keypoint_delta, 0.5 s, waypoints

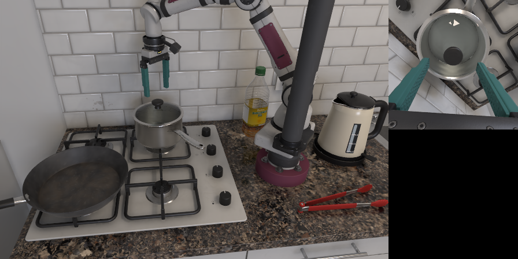R -121 420 912, -1 100 0, -62 0 -79, 80. Camera 652, 1 54 84, 100 -1 0

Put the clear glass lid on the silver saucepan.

R499455500502500500502500500
